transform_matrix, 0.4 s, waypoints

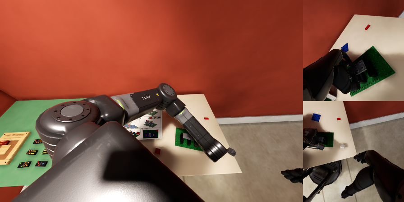R 333 -330 297, -57 29 -77, 81 8 -58, 96, tips 15 -12 123, 21 106 124, 4 106 125, -13 107 122, -28 104 102. L 376 -28 76, -5 12 -99, -88 -47 -1, 16, tips 16 -25 107, 17 -67 107, 7 -46 62, -10 -43 56, -22 -42 51. Base. Head 40 52. Camera 49 45 722, 47 40 -79, 64 -77 0
right matrix: 0.110 0.815 -0.570 0.333 0.953 0.076 0.294 -0.330 0.283 -0.575 -0.768 0.297; gripper: 0.096; thumb: 0.015 -0.012 0.123; index: 0.021 0.106 0.124; middle: 0.004 0.106 0.125; ring: -0.013 0.107 0.122; little: -0.028 0.104 0.102
left matrix: 0.471 -0.881 -0.054 0.376 -0.872 -0.474 0.123 -0.028 -0.133 -0.011 -0.991 0.076; gripper: 0.016; thumb: 0.016 -0.025 0.107; index: 0.017 -0.067 0.107; middle: 0.007 -0.046 0.062; ring: -0.010 -0.043 0.056; little: -0.022 -0.042 0.051
base: 0.000 0.000 0.000
head: 0.697 0.908

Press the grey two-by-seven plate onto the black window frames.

right matrix: 0.110 0.815 -0.569 0.333 0.953 0.076 0.293 -0.330 0.282 -0.575 -0.768 0.297
left matrix: 0.473 -0.880 -0.036 0.377 -0.875 -0.474 0.101 -0.027 -0.106 -0.017 -0.994 0.072; gripper: 0.001; thumb: 0.016 -0.028 0.106; index: 0.018 -0.062 0.106; ring: -0.010 -0.042 0.056
